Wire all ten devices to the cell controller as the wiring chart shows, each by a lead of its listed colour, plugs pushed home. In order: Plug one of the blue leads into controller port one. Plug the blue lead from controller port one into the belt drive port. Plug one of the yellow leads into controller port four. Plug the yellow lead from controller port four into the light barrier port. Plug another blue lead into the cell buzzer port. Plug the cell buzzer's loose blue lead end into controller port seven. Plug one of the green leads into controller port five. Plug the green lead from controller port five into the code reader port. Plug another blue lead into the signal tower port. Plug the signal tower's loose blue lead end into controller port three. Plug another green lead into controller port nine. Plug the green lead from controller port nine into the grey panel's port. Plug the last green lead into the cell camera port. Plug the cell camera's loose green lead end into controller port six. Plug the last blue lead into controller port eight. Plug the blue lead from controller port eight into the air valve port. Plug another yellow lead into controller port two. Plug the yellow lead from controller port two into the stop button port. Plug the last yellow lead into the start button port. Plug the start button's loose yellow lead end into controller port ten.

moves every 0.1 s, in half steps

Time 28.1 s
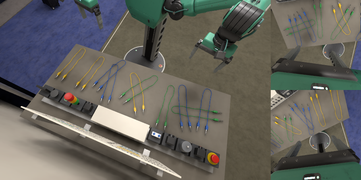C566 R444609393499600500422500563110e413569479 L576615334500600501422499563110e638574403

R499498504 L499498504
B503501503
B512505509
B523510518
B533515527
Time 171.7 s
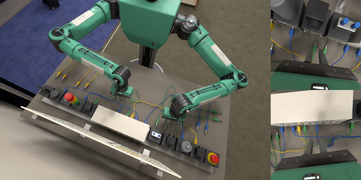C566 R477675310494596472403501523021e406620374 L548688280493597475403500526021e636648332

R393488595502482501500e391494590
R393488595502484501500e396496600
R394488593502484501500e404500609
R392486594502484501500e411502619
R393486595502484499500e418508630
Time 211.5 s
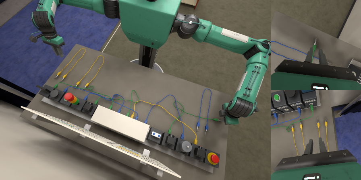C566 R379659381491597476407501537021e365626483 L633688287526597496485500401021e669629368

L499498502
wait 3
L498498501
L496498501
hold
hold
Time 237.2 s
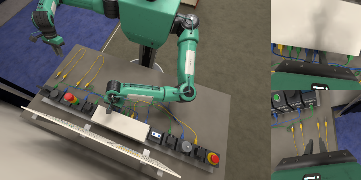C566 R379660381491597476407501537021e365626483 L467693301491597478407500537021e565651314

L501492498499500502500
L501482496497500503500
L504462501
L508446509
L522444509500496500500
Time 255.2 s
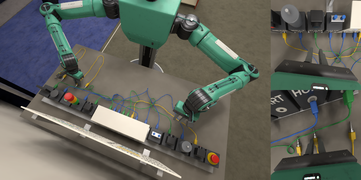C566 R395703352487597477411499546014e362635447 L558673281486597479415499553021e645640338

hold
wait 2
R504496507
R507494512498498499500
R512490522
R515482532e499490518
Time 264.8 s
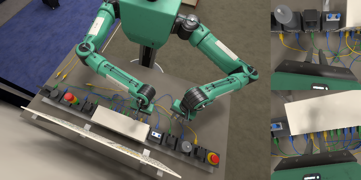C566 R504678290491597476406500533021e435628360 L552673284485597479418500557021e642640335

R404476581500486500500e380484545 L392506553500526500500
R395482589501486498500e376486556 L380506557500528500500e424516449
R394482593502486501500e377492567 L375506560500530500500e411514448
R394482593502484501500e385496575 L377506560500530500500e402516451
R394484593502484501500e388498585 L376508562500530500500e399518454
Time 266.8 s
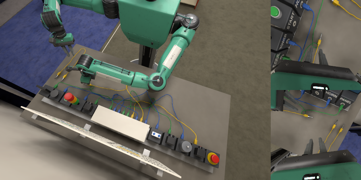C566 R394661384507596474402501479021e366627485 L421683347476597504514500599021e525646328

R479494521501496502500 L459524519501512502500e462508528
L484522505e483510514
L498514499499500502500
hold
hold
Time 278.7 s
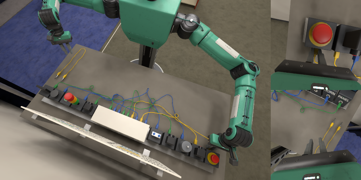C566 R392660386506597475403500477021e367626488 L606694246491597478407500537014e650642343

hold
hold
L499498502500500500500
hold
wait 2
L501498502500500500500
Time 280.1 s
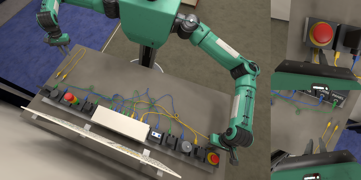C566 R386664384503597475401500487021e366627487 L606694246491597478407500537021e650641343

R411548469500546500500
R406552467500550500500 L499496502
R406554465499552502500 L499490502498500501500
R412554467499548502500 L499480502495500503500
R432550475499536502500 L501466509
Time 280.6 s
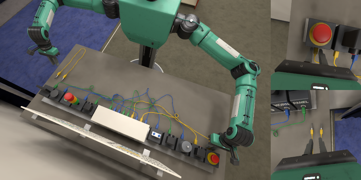C566 R362678375493597476405501531021e365628481 L606692246490597477407500537021e651641344

R452546485498526501500 L505450516
R475534492498514501500 L509440526
R492520500 L515438538
R501508502 L524442560
L534444581
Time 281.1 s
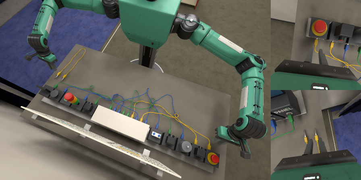C566 R355687372489597477410500543021e364630478 L609677255490597476407500537021e658636351

R501498502 L538446600
L540448608
L539452604
L536460595
L524470570
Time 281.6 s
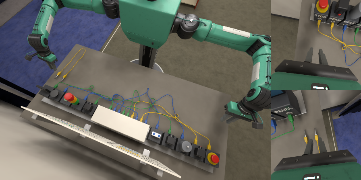C566 R355686372489597476410500543021e364630478 L619664281490596475407500537021e671624375

L516480543
L509490519
hold
hold
hold
hold
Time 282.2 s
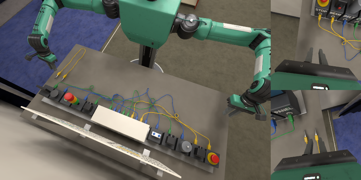C566 R355687372489597477410500543021e364630478 L621662287490597476407499537021e673622380

hold
R499498504
hold
R499498504
hold
R499500502
hold
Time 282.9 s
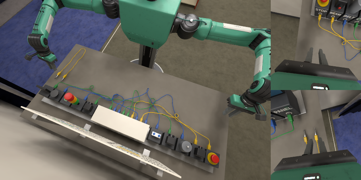C566 R355687373489597477410500543021e364630478 L621662287490597476407499537021e673622380

R499504502500500500507
R500514500500502500500
R502532501
R502548501
R501554502
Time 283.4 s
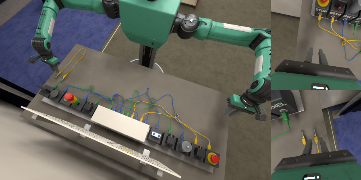C566 R355695372489597477410500543028e364631478 L621662286490597476407499537021e673622380

R499550502
R499540502
R502524501
R501510502
hold
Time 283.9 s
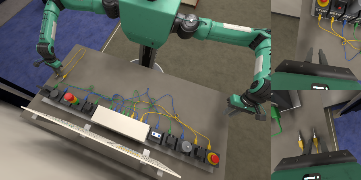C566 R355703373489597477410500543028e364632476 L621662286490597476407499537021e673622380

hold
hold
R500498500500500500472
hold
hold
hold
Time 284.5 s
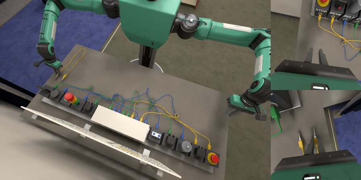C566 R355703372489597477410500543014e364632476 L621662286490597476407499537021e673622380

R501492502
R499480502
R499458502500498500500
R500432500
R507420498
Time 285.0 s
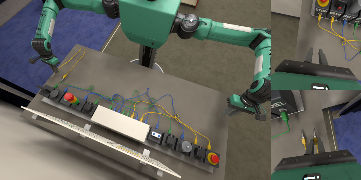C566 R355692372489597477410500543014e364631478 L621662287490597476407499537021e673622380

R519422491e497486491
R540438479e495488475 Le499506496
R563464465500498500500
R582484456500496500500
R593494449500496500500
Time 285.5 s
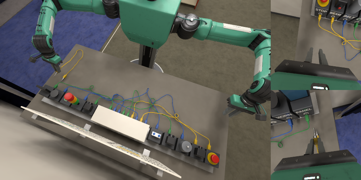C566 R370681363489597476409500541014e363630470 L621662286490597476407499537021e673623380

R600500447500496500500
R600502447500496500500e496502417
R597502448500496500500
R598500446500496500500
R587506447498496499500 L499498502
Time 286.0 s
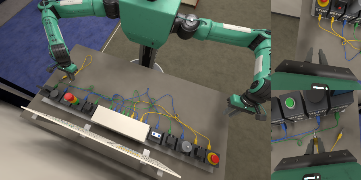C566 R397681348490597477407499538014e362631447 L621662286490597476407499537021e673623380

R570518450
R541530456
R514540460501498498500
R499540470e507508471
R493530481e505506483 Le499500498
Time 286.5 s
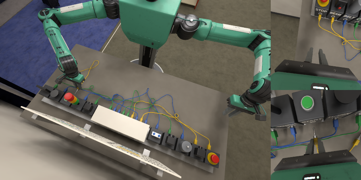C566 R404691337491597477407500537014e365635432 L621662286490597476407499537021e673623380

R494514492
hold
hold
hold
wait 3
R497498497499500502500
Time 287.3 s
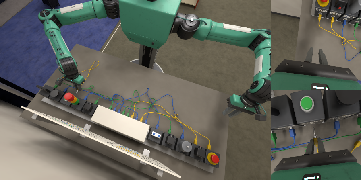C566 R403692336491597476407500536014e365635432 L621662286490597476407499537021e673623380

R495498494
R495498490
R494498486
R493498483
R494498486
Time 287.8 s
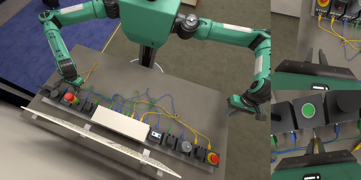C566 R402692333490597476407499537014e366636429 L621662286490597476407499537021e673623380

R496498493
hold
R499498502
hold
R499498502498502499500
R497498495
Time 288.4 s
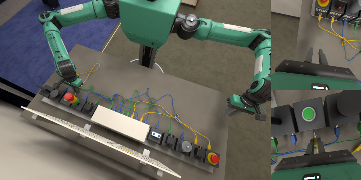C566 R401692331490597476407500537014e366636428 L621662286490597476407499537021e673623380

R493498488
R491498483
R490498478
R491498481
R490498478
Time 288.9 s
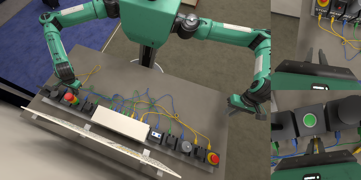C566 R400692328491597477407500537014e367636425 L622662287490597476407499537021e673623380

R487498473
R489498476
R491498483
hold
R493498489
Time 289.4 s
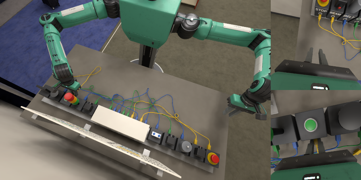C566 R399692326491597478407500537014e368636423 L622662287490597476407499537021e673623380

R495498494
R497498497
hold
hold
R499498502500500500500
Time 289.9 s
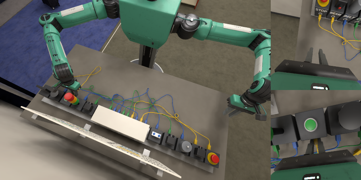C566 R399692326490597477407500537014e368636424 L622662286490597476407499537021e673623380

hold
hold
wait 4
R499498504
R499498504500500500510
R499498504500500500507
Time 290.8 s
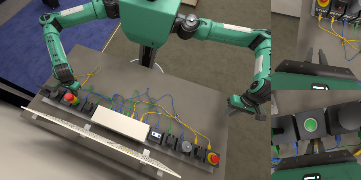C566 R399692326490597477407500537015e368636424 L621662286490597476407499537021e673623380

hold
hold
R499496502
R500490500498500499500
R498480499496500501500
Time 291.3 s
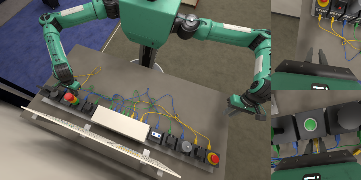C566 R399691326491597477407500537021e368636424 L621662286490597476407499537021e673623380

R501466504
R500454513500502500500
R492452525500510500500
R478458539500522500500
R454474561500540500500
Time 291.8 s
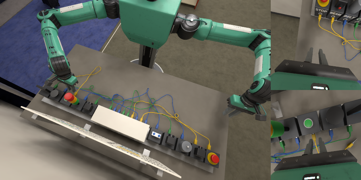C566 R397680331488596476411500545021e366632429 L622662286490597476407499537021e673623380

R434490578500556500500
R418500590500570500500e482490578
R414504595500574500500 Le499502496
R414506595502574501500
R421510587502568501500
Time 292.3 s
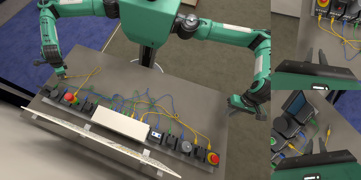C566 R377680354477596487453501588021e362630450 L621662286490597476407499537021e673623380

R438522571500554500500
R458526548500538500500
R480524525500520500500
R493518510
hold
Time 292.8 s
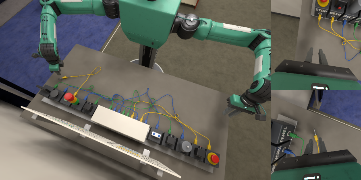C566 R367686365474596495482501598021e362631459 L621662286490597476407499537021e673623380

hold
hold
hold
R500500500
R501500498
hold
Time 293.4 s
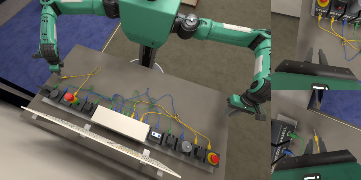C566 R367687365474596495482501598021e362631459 L621662286490597476407499537021e673623380

hold
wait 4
R499508502502498499507
R500522500502496499500
R502542501500494500500
R502556501500494500500
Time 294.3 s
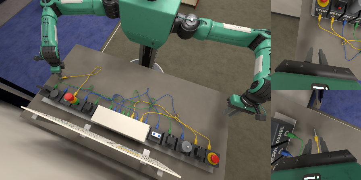C566 R367692364475597495479500598028e362633458 L621662286490597476407499537021e673623380

R501556502500496500500
R501546502500496500500
R501532502
R499516502
R499506502
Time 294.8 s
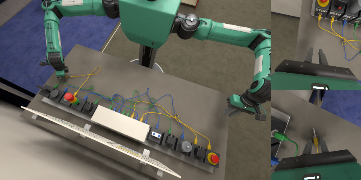C566 R367703364475597495476499597028e362636457 L621662286490597476407499537021e673623380

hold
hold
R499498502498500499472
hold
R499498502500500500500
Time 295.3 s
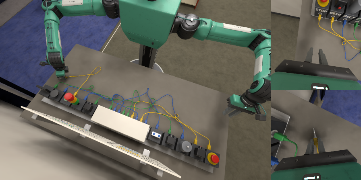C566 R367703364475597494476500597014e362636458 L621662286490597476407499537021e673623380

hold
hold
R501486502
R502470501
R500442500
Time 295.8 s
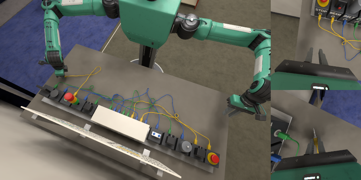C566 R367699364475597494476500597014e362635458 L621662286490597476407499537021e673623380

R502420501
R514416496500496500500
R531428487500490500500
R560452475500482500500e500486460
R584474465500476500500 Le499500498
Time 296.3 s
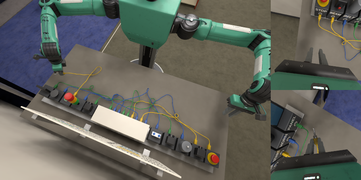C566 R377681360476597492467500594014e362631454 L621662286490597476407499537021e673623380

R599490457500472500500
R604498455500468500500
R608502454500468500500
R608500454498468499500
R606500453499468498500
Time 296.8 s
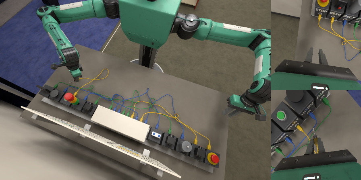C566 R405681347479596485441500581014e364632434 L621662286490597476407499537021e673622380

R606500453501468498500
R606500453500468500500e533500407
R606500455498468499500
R606498455499468498500
R606498455501468498500
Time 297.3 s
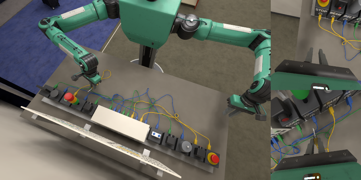C566 R434681333485597480420500560014e374633410 L622662286490597476407499537021e673623380

R604500455498468499500
R604502455498468499500e556498419
R587510454498474499500
R564520455498480499500
R531536459501486498500
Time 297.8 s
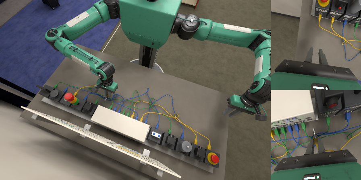C566 R457685320490597476408499538014e388634390 L622662286490597476407499537021e673623380

R506542466
R494536477
R494522486
R495508494
R500502500498500499500
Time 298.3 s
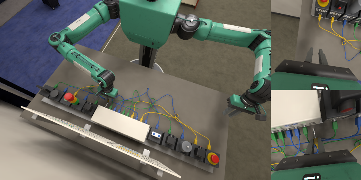C566 R457692315490597477407500537014e391639387 L622662286490597476407499537021e673623380

hold
hold
hold
hold
R497498503
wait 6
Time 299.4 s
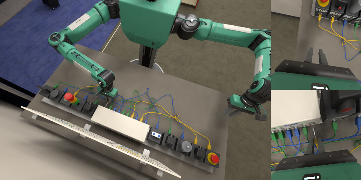C566 R457692315491597476407500537014e390639388 L622662286490597476407499537021e673623380

R499504502509498497500
R498508499516498495500
R495506494512498495500
R494502492
R494500492500500500500
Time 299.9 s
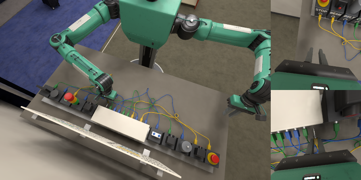C566 R456693313494599484407500536014e392640386 L622662286490597476407499537021e673623380

R494498492
R495498490
R495498488
R496500493
hold
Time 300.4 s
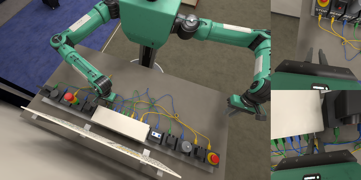C566 R455693311494599484407500536014e393640385 L621662286490597476407499537021e673623380

hold
R495498494
R492498485
R490500478e509492490
R486500471
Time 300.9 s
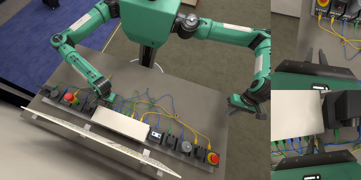C566 R455693310494599487407499536014e394639384 L622661287490597476407499537021e673623380

R483500466
R483500461
R483500461
R485502468
R487502475
